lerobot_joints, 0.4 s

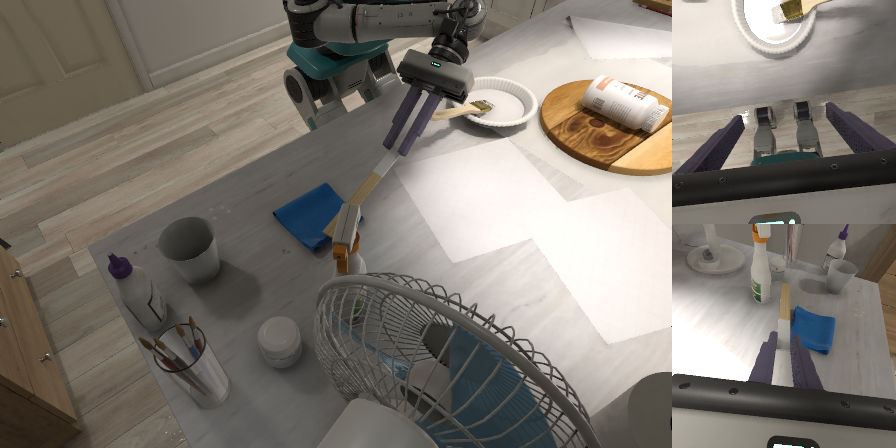R joints 93 30 -86 70 36 -115 -80, 618 -409 131, 19 -80 -57, -97 -24 0, 21. L joints 117 3 -75 80 115 -109 84, 371 -40 222, 0 0 -100, 0 -100 0, 128. Torso joints 227. Camera 1054 -862 658, -52 37 -77, 61 79 -4
{"right_j1.pos": 92.9, "right_j2.pos": 30.3, "right_j3.pos": -85.8, "right_j4.pos": 70.4, "right_j5.pos": 36.2, "right_j6.pos": -115.2, "right_j7.pos": -79.7, "right_grip.pos": 16, "left_j1.pos": 116.7, "left_j2.pos": 2.9, "left_j3.pos": -75.4, "left_j4.pos": 79.6, "left_j5.pos": 114.8, "left_j6.pos": -108.9, "left_j7.pos": 84.4, "left_grip.pos": 100, "t1.pos": 226.8}

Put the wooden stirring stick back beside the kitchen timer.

{"right_j1.pos": 90.5, "right_j2.pos": 33.2, "right_j3.pos": -87.7, "right_j4.pos": 61.2, "right_j5.pos": 32.3, "right_j6.pos": -108.9, "right_j7.pos": -80.9, "right_grip.pos": 0, "left_j1.pos": 116.8, "left_j2.pos": 3.0, "left_j3.pos": -75.3, "left_j4.pos": 79.6, "left_j5.pos": 114.9, "left_j6.pos": -109.0, "left_j7.pos": 84.4, "left_grip.pos": 100, "t1.pos": 226.9}
